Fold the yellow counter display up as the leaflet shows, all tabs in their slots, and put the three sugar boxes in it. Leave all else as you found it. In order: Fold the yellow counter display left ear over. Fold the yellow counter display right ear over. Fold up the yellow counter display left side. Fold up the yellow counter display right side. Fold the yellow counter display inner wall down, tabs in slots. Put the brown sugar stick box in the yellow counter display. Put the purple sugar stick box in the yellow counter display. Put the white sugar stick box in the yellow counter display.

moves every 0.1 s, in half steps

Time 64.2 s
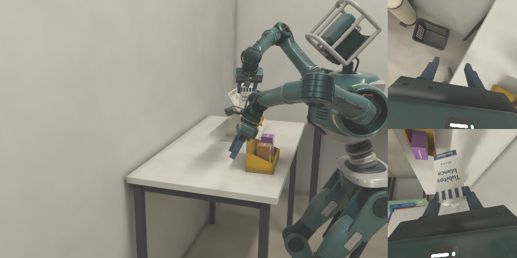C516 R561579684498577564400499499055e599518710 L535620586458591501504501600061e587549520

R601516471500540498500e517480481
R587550473500536498500e499492482
R561580480500526498500e472514487
R538596487500516498500
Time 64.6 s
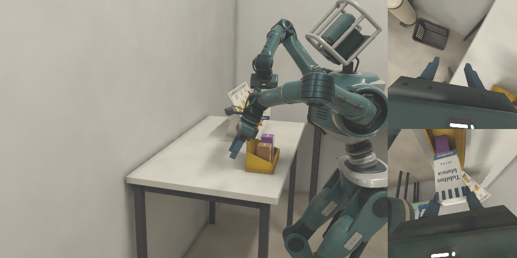C516 R579588679514577563403499523055e599517707 L535620586458591501504501600061e587549520

R520596493500508498500
R512588496500504500500
R506584498
R504584500
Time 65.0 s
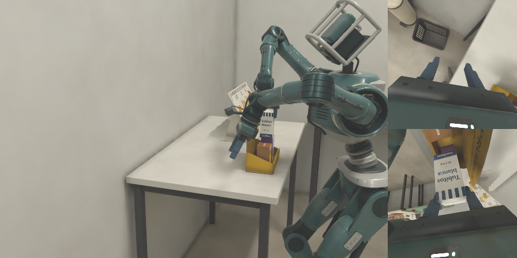C516 R582608678517576562404499527055e588524703 L535620586458591501504501600061e587549520

R502584500e452552490
R502582498e450562494
R502578498e450572502
R502572500e458568503
